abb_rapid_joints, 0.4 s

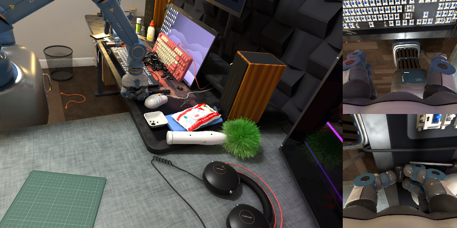R joints -18 55 -30 95 7 31 1, 522 -180 11, 5 -1 -100, 99 -12 5, 10, tips 0 -17 107, 15 15 109, -15 16 109. L joints -22 36 -10 95 -16 55 114, 494 85 176, 0 0 -100, 0 -100 0, 115, tips 0 72 116, 15 -71 117, -15 -71 117. Torso joints 100. Camera 215 -976 583, 43 67 -60, 89 -43 16
T_ROB_R: MoveAbsJ [-18.5,54.5,-29.9,95.5,6.8,31.3,1.4], vmax, fine, tool0;
T_ROB_R: g_MoveTo 10.3;
T_ROB_R: Set_thumb [0.0,-17.4,107.1];
T_ROB_R: Set_index [15.3,15.4,109.2];
T_ROB_R: Set_middle [-15.4,15.5,109.4];
T_ROB_L: MoveAbsJ [-22.5,36.2,-10.5,94.9,-16.2,55.4,113.6], vmax, fine, tool0;
T_ROB_L: g_MoveTo 114.6;
T_ROB_L: Set_thumb [0.0,72.0,115.6];
T_ROB_L: Set_index [15.2,-70.7,117.3];
T_ROB_L: Set_middle [-15.2,-70.7,117.3];
Set_torso [99.6];

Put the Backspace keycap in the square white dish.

T_ROB_R: MoveAbsJ [-19.1,53.2,-30.3,95.9,6.4,32.7,1.6], vmax, fine, tool0;
T_ROB_R: g_MoveTo 0.0;
T_ROB_R: Set_thumb [0.0,-14.5,106.2];
T_ROB_R: Set_index [15.2,12.8,107.7];
T_ROB_R: Set_middle [-15.4,12.3,107.9];
